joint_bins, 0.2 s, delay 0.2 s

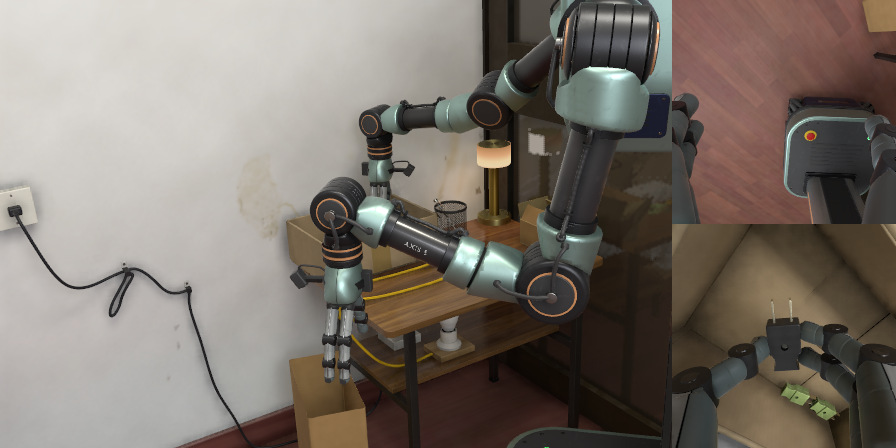R joints 39 27 39 21 -81 -111, 560 -505 104, 0 0 -100, 0 100 0, 19, tips 0 -18 145, 12 19 146, -12 18 146. L joints 5 0 109 0 -114 90, 432 237 166, 0 0 -100, 0 -100 0, 126, tips 0 75 145, 12 -74 147, -12 -74 147. Torso joints 566. Camera 101 1259 781, 29 -89 -36, -96 -28 -8

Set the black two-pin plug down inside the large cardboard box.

128 128 130 128 127 128 10 128 128 128 128 128 128 128 128 128 129 128 128 128 127 128 255 128 128 128 128 128 128 128 128 128 114
